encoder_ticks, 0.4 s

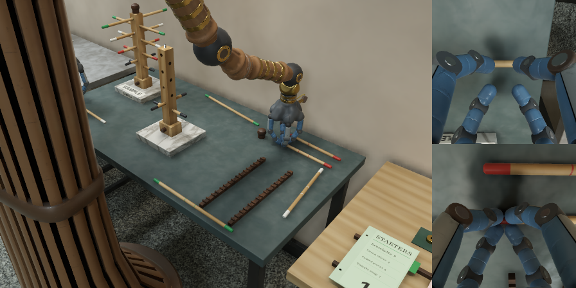R joints 7 28 14 41 -7 -68 131, 678 -385 780, 1 0 -100, -85 -53 0, 11, tips 0 -15 178, 16 -1 177, 0 15 177, -15 1 177. L joints -80 -33 79 77 34 -73 -65, 461 560 817, 0 0 -100, -55 84 0, 40, tips 0 30 179, 30 0 179, 0 -30 179, -30 0 179. Torso joints 657. Camera -573 -857 1657, 70 44 -56, 53 -84 1
2129,2363,2213,2515,1967,1278,3539,11,0,-15,178,16,-1,177,0,15,177,-15,1,177,1137,1673,2949,2922,2436,1219,1309,40,0,30,179,30,0,179,0,-30,179,-30,0,179,657

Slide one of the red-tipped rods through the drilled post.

2120,2345,2214,2570,1972,1240,3538,0,0,-10,175,10,3,174,3,9,174,-8,-4,173,1137,1673,2949,2922,2436,1219,1309,40,0,29,179,30,0,179,0,-30,179,-30,0,179,657
